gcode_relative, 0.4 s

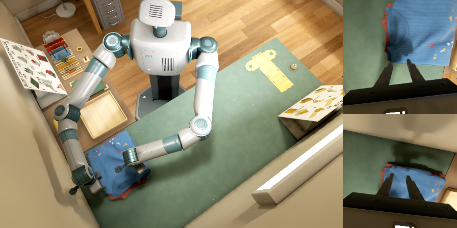R 758 -283 157, 5 5 -100, -77 -64 -7, 45. L 651 -91 157, 0 0 -100, -70 -71 0, 50. Base. Camera 827 88 1452, -35 -1 -94, -5 100 1

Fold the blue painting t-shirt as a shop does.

T1 G91 G1 X28.2 Y19.6 Z-17.4 A-2.6 B3.2 C0.1 S45.5
T2 G91 G1 X16.6 Y13.4 Z-14.6 A0.1 B0.2 C-0.1 S45.3
